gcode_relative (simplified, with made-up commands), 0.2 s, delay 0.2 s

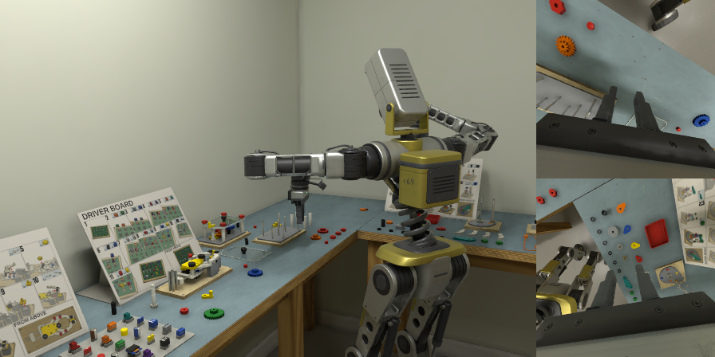R 353 -352 322, 0 0 -100, 38 -92 0, 33. L 367 216 121, 0 0 -100, -73 69 0, 29. Base. Camera -1186 1163 629, 87 -46 -19, -47 -88 -2

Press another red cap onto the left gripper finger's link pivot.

T2 G91 G1 X1.8 Y-42.6 Z-19.1 A0.0 B-0.1 C-7.5 S29.0
